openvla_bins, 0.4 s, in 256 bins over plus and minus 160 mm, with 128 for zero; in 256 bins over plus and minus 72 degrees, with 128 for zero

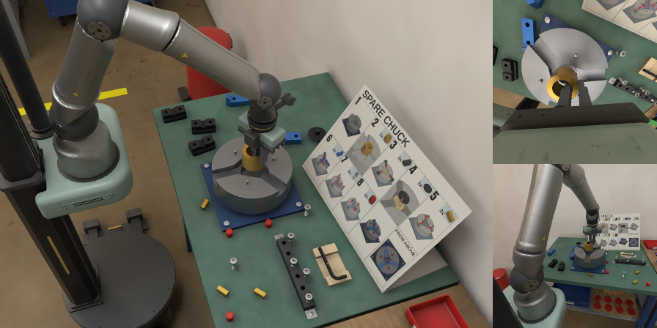R 35 -18 1285, -2 63 78, 73 53 -42, 12. Base. Camera 1140, 1 -63 -78

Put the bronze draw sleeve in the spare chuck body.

127 142 141 128 128 127 0 128 128 128
